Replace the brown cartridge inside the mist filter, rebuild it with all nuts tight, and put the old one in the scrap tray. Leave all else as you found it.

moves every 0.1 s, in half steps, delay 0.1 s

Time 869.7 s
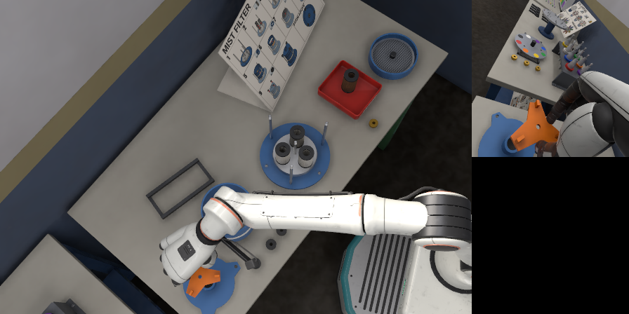C571 R444815282497600498414496449019t521537676i521592678m510564589r486561580l469559572e574738294

R538456547501514498500t502519496i503482495
R546472555501516498500t502522495i503479494
R547484558500518500500t502525493i504477492
R547488558500518500500t502527492i504474491
R547488560501518498500t503530491i505471490
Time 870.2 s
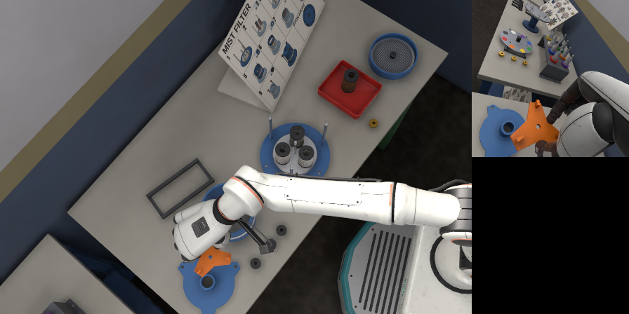C571 R454806296496600498407496462019t521538677i521592678m510564589r486561580l469559572e587732295

R545490559501518498500
R546490557501516498500
R545486559501516498500
R543486559501518498500
R545488559502518499500
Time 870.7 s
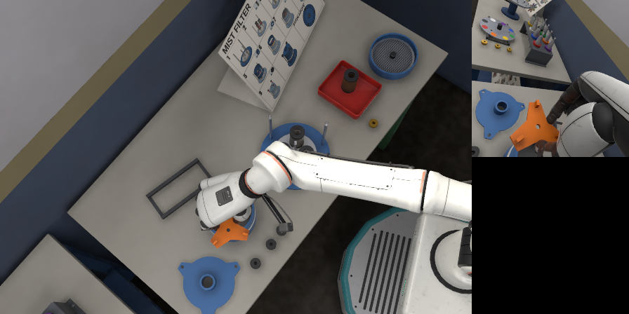C571 R466803312496600498402496478018t521538677i522591678m510564589r486561580l469559572e598728295

R545488559502516499500
R545488559501518498500
R547488560501518498500
R547490558502518499500
R546490557502518499500
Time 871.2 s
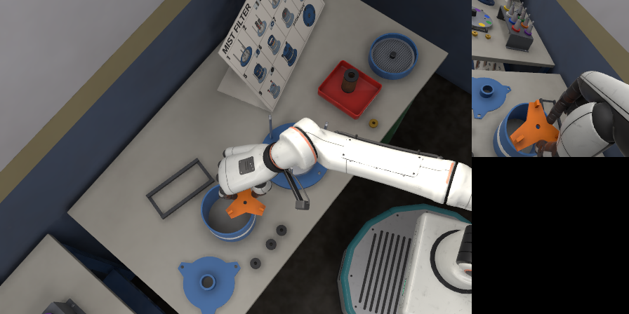C571 R478800329496600499400496496018t521538677i522591678m510564589r486561580l469559572e607726294

R545490559501516498500
R544492561501516498500
R544492561501518498500
R545490559502518499500
R546490557502514499500
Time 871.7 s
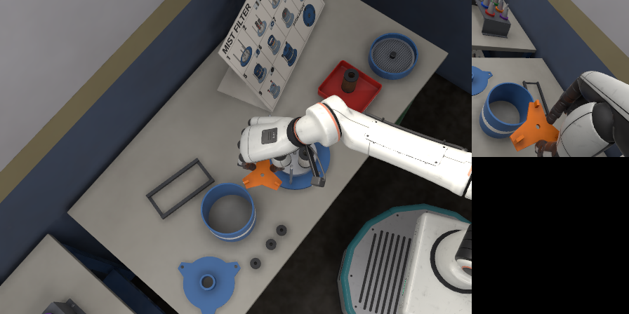C571 R489798345496600499401496513018t521538677i522591678m510564589r486561580l469559572e613726292

R544490557501508498500
R543490559
R545492559
R545498559t502527492i504475492
R542504561t503530491i505472491
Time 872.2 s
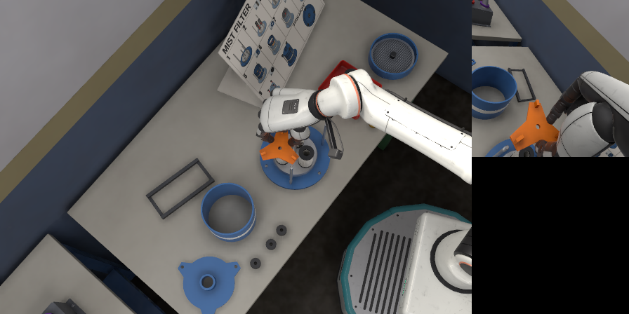C571 R501796361496600500402496518018t521538677i522591678m510564589r486561580l469559572e614726293

R538518553
R536534546
R521546527i504471490
R507550511
R502542501
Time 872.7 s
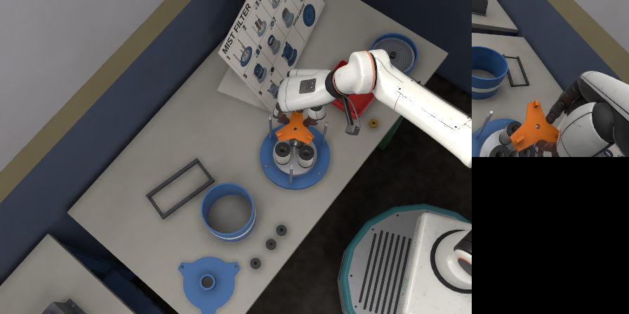C571 R509805373496600499402496518018t521538676i523592678m510564589r486561580l469559572e612726297

R503532497
R503522497
R501514496t502523494i502478493l500501500
Rt502515496i501485496m500501499r499501498l500501499
R502500501t502513497i501487497r500500499
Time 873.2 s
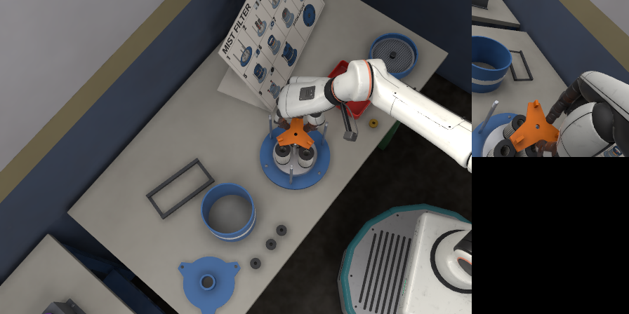C571 R510812373497600500402497518018t521538677i522592678m510564589r486561579l469560572e611726297

hold
Rl501499501
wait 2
R501498498
hold
R501500498
hold
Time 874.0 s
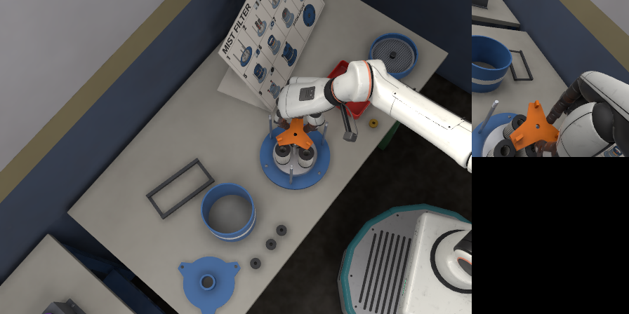C571 R510812373497600500402497518020t522538677i521592678m510565588r486561579l469559572e611726297

hold
hold
R501504498
R501512498
R501520498
R502524499502500501500
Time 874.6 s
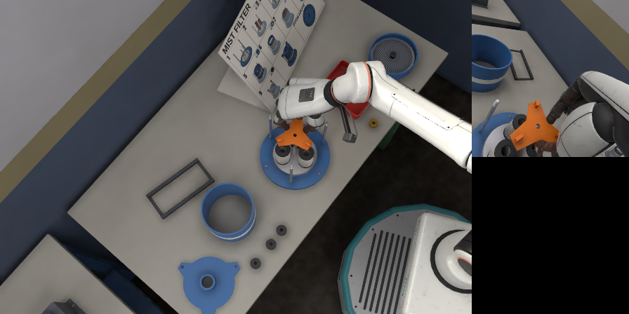C571 R509814373497600500402497518020t522538677i521592678m510565588r486561579l469559572e611726298

R502526499
R502524499
R501526498
R501524498
R501520498
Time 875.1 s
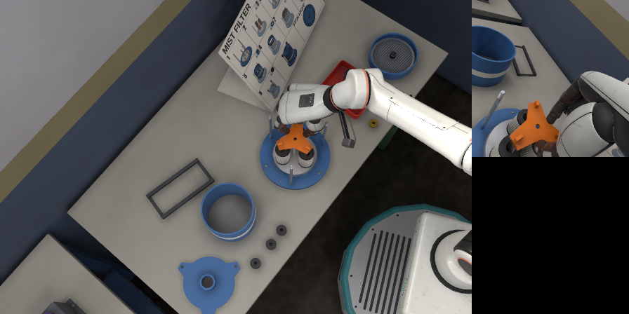C571 R509822372497600501402497518020t522538677i521592678m510565588r486561579l469559572e610727299

R502514501
R500506500
Rt500513497i502486496m500499501
hold
hold
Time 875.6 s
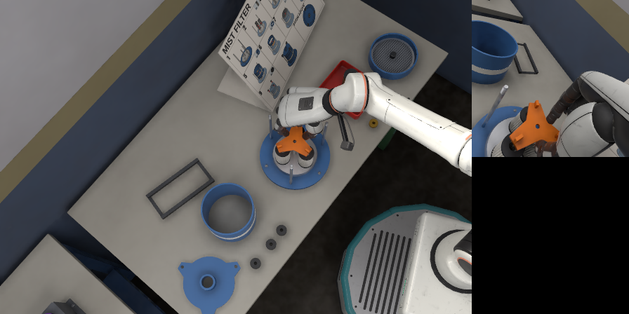C571 R509824372497600501402496518019t522538677i521592678m510564588r486561579l469559572e609727299

R502498501
R504500501496500501500
R503502503493500502500
R503502503494500500500
R504500501494500500500
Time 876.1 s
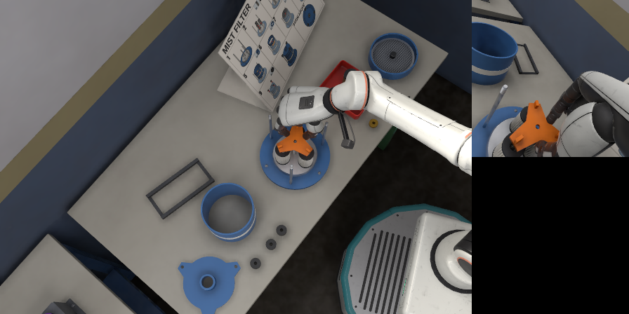C571 R510825373496600498402496518019t521538677i521592678m510564589r486561579l469559572e608727301

R504500501494500500500
R503500503494500500500
R503500503494500500500
R502500501496500501500
R502500501498500501500
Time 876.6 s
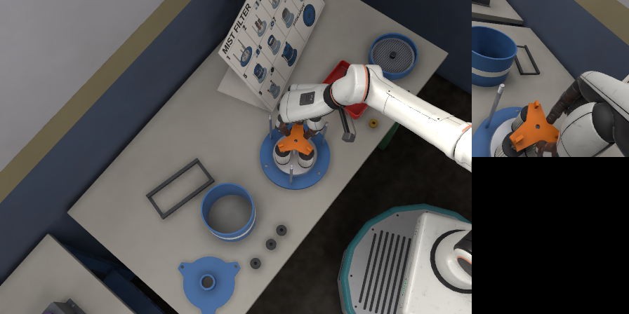C571 R510825373496600492402497518019t521538677i521592678m510564589r486561579l469559572e607728303

hold
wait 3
R501500498
hold
R501502498
hold
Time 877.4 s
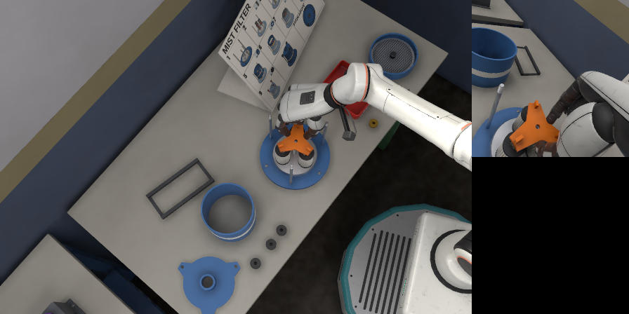C571 R510826373495599491402497518019t521538677i521592678m510564589r486561579l469559572e607728303

hold
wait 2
R501500498
R501502498
R502502499
R502502501
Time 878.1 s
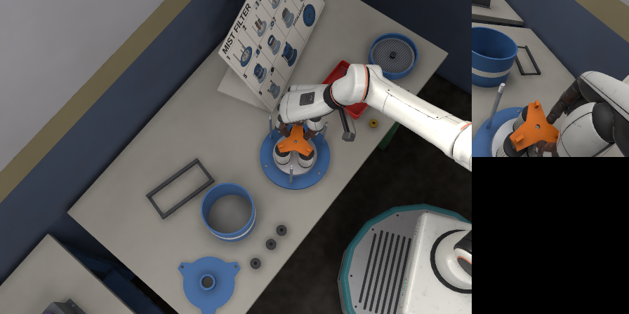C571 R510827373495599491402497518019t521538677i521592678m510564589r486561579l469559572e607728304

R502502501
R501502498
R501502498
hold
R501502498
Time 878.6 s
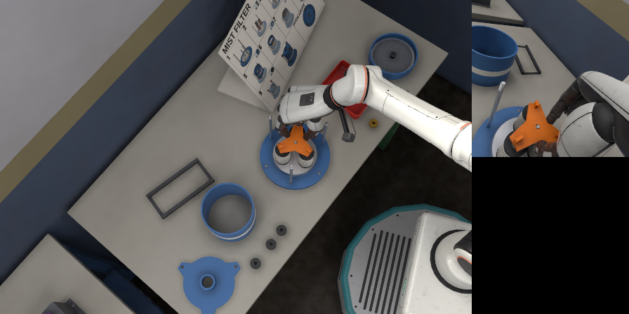C571 R510827373495599491402497518019t521538677i521592678m510564589r486561579l469559572e607728304

R501502498
R502502501
R502500501
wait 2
R501500498
R501502498
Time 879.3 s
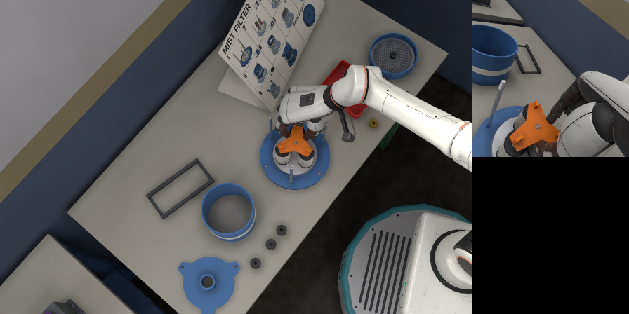C571 R510828373495599491402497518019t521538677i521592678m510564589r486561579l469559572e606728304

R501502498502500501500
R502502499
R502502499502500499500
R502502501
R501502498
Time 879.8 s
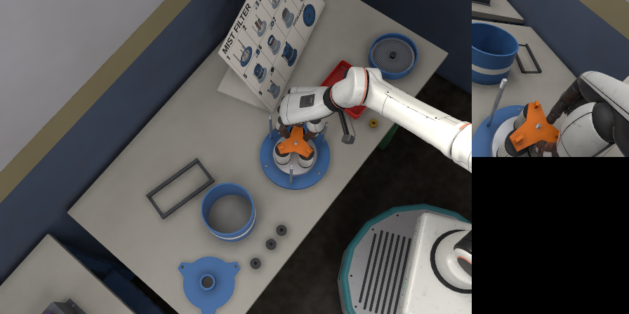C571 R510829373496600493402497518019t521538677i521592678m510564589r486561579l469559572e606728304

R502502499
R502502499502500501500
R502502499
R501500498502500499500
R501502498
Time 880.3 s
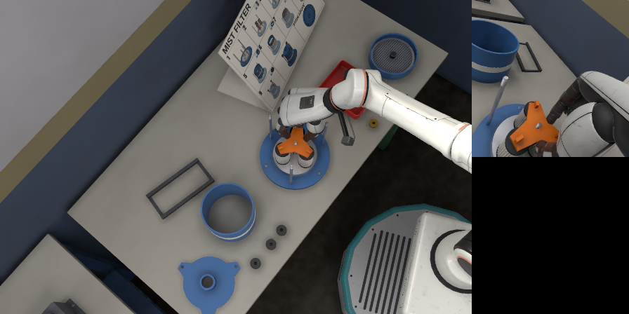C571 R510830373496600493402497518019t521538677i521592678m510564589r486561579l469559572e606728304

hold
R501502498
R501502498502500501500
R501504498
R502504499
